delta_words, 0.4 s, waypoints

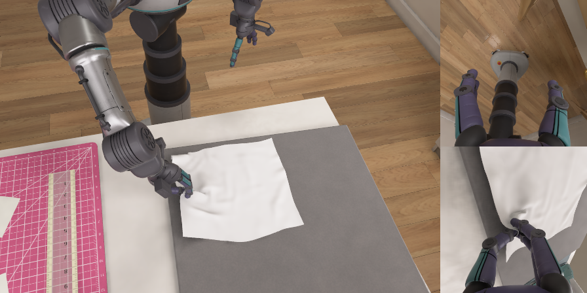R -46 611 330, 43 90 6, 88 -43 18, 0, tips 0 1 96, 8 2 98, -8 2 98. L 76 608 720, 0 100 0, -52 0 -86, 83, tips 0 50 96, 8 -49 97, -8 -49 97. Camera 1510, 3 82 58, 100 -3 0

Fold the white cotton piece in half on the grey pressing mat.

R right 12 up 4 away 4 tipnear 4 cw 1 tipleft 15t500517489i500485491m500485492 L right 0
